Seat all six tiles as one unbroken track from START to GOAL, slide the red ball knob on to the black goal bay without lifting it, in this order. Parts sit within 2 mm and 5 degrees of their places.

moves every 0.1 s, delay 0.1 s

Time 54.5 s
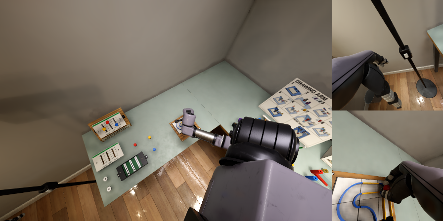C562 R539709347517598495502505600013t515533624i522560625m505561625r488543556l472540551e595642276 L351666200500600500586500448096t515512623i526395624m505394625r484394622l460398603e446637162

R510499494493500505500
R509500491496500504500
R508500489
R508500488
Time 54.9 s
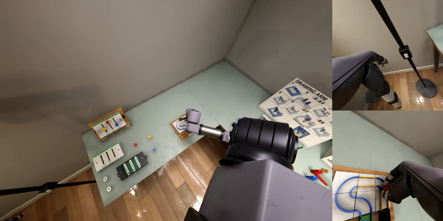C562 R543709344510598486502514599013t515533624i522560625m505561625r488543556l472540551e603636281 L351666200500600500586500448096t515512623i526395624m505394625r484394622l460398603e446637162

R508500488
R508500488
R508500488
R507500488
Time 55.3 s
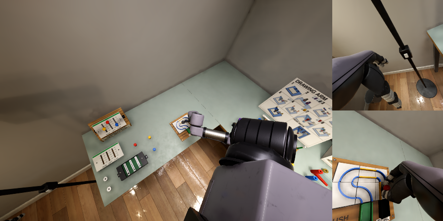C562 R547708338510599486502514599013t515533624i522560625m505561625r488543556l472540551e608633276 L351666200500600500586500448096t515512623i526395624m505394625r484394622l460398603e446637162

R508500487
R508500487
R508500488
R508500488504500502500
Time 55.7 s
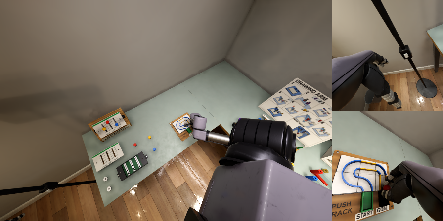C562 R550708334510599486502514599013t515533624i522560625m505561625r488543556l472540551e610631273 L351666200500600500586500448096t515512623i526395624m505394625r484394622l460398603e446637162

R509500488508500505500
R508501488509500506500
R506502491509500506500
R503501495506500505500
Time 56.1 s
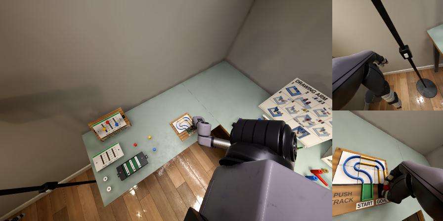C562 R553709329504600495502505600013t515533624i522560625m505561625r488543556l472540551e614628265 L351666200500600500586500448096t515512623i526395624m505394625r484394622l460398603e446637162

hold
Rt502512496m500494498
hold
hold
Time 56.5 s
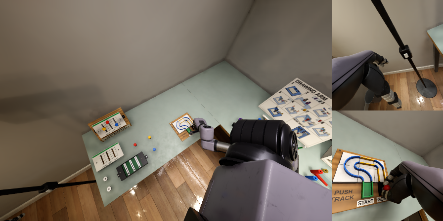C562 R553709328500600500502500600013t515533624i522560625m505561625r488543556l472540551e615626262 L351666200500600500586500448096t515512623i526395624m505394625r484394622l460398603e446637162

R499500501
Rt501509497i500495498m500495498
R499501501t500503499i500498499m500498499
Rt500499500i500501500m500501500
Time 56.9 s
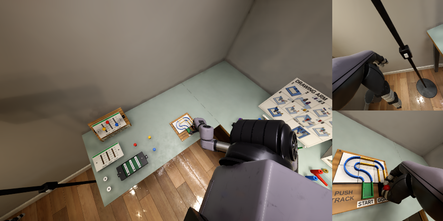C562 R553709328500600500502500600013t515533624i522560625m505561625r488543556l472540551e615627262 L351666200500600500586500448096t515512623i526395624m505394625r484394622l460398603e446637162

hold
R500500500i500501500m500502500
Rt500499500i500502500
Rt500497500i500504500m500503500
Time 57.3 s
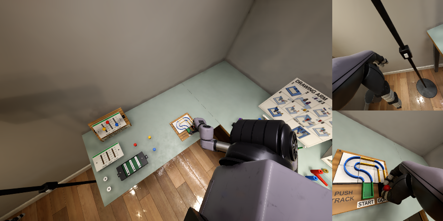C562 R553709328500600500502500600016t515531624i522561625m505563625r488543556l472540551e615627262 L351666200500600500586500448096t515512623i526395624m505394625r484394622l460398603e446637162

Rt500493500i501508500m500507500r500499503l500499502
Rt500495500m500506500r500497506l500499504
Ri500504500m500503500r500497506l500499504
R500499500t500499500i500502500m500501500r500498506l500499505
